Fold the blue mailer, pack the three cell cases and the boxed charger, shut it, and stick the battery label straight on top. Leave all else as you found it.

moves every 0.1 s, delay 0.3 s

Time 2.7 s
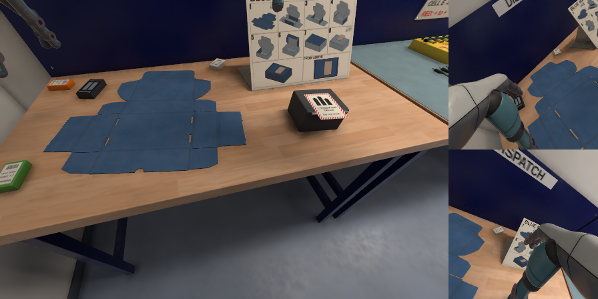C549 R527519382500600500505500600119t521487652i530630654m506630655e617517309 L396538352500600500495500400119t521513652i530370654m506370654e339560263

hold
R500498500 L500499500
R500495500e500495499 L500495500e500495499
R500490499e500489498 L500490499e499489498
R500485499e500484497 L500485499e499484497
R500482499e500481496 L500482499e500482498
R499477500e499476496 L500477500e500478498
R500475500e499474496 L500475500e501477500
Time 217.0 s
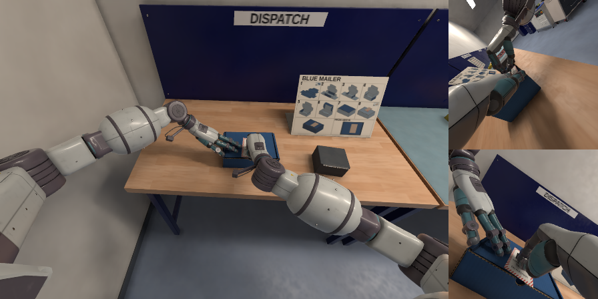C549 R529651381501586551502449586000t521557650i531568656m506564654e626625268 L485662394513597519403509522035t573372592i536323619m505310626e378595312

Li504503504
Li504502503m503501501
Li504503504
R499507496
R498506492 Li504504505m502502502
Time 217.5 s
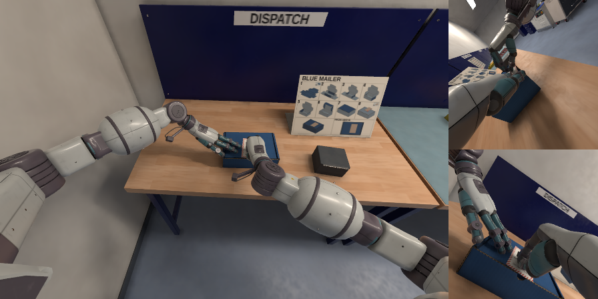C549 R528651379501586551502449586000t521558650i531568656m506564654e626625268 L485662394514597519403509522036t573372592i537323619m506310625e378595312

R498506490
R499504492 Li505504505m501503503
R500497497 Li505504504
R501487502t502503499 L500504499i505503503
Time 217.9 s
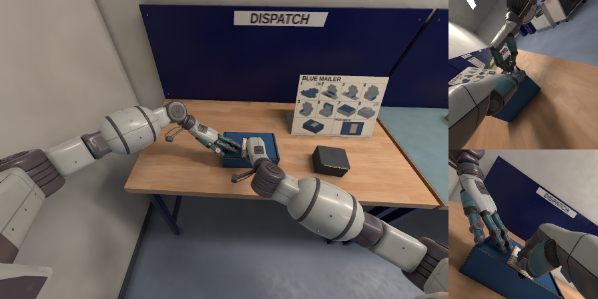C549 R528651377501586551502449586000t521558650i531568656m506564654e626626266 L485662393514597519403509522036t573372592i537322619m507310625e378595312

R505472506502500500500t501500499i499495497m500501499e506490508 L500499500
R511461505504500500500t501498500i499498498m500503500e512484506 L500491502i505504504
R520462498505500500500t501492502i499505500m500508501e520481497 L499475503501502503500m500502502
R528468490506500500500t501494502i500503500m500505501e527479486 L498459504501504502500i501502502m499500500
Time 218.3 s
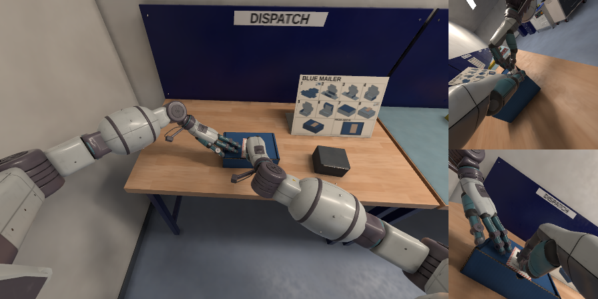C549 R528645377501586551502449586000t521554652i531566655m506563654e627624267 L485661393513597519403509522035t573372592i539323620m507311626e378595312

R535474485506500500500t501492501i500505500m500506500e533476477 L494453505500508502500i497498497m499498498
R538477482506500500500t500497500i500502500m500502500e535473472 L491454507500511501500i496497496m499498498
R539479482505500499500t500495500i500504500m500505500e535469469 L489455509499512500500i496497497
R539480482505500499500t500497500i500502500m500502500e535465468 L489459509499512500500
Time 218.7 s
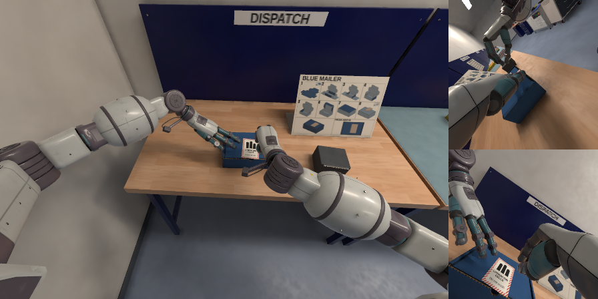C549 R539630374501581558502442581002t522547653i530570654m506569654e638615263 L484647395512597520404506528033t573372592i541326623m507312627e377588315

R539478482506500500500t500495500i500505500m500505500e534461467 L493473507499508501500
R537482482505500500500t500493500i500507500m500507500e531461469 L497493502499503501500
R524488489t500490500i500510500m500510500
R508495496501500500500t500489500i500511500m500511500
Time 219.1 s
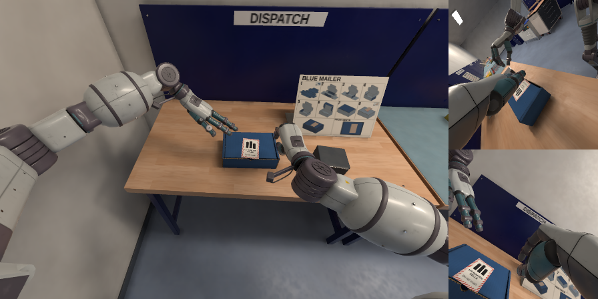C549 R555621367502576565501435576011t521542653i530573654m506574654e653601250 L480630399515597518410506542035t573372592i538323620m507311626e378581320

Rt500488500i500511500m500511500
R499502501t500488500i500511500m500511500
R500501501t500488500i500511500m500511500
Rt500488500i500511500m500511500
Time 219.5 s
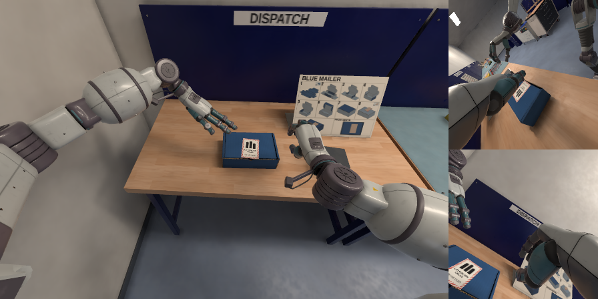C549 R561617364501574567501433574036t521530653i530586654m506586654e658594245 L479630398514597518410506543035t573372592i537323620m507311626e378581320

R501501499t500489500i500511500m500511500 L501501499
Rt500491500i500509500m500509500
R501502500
hold
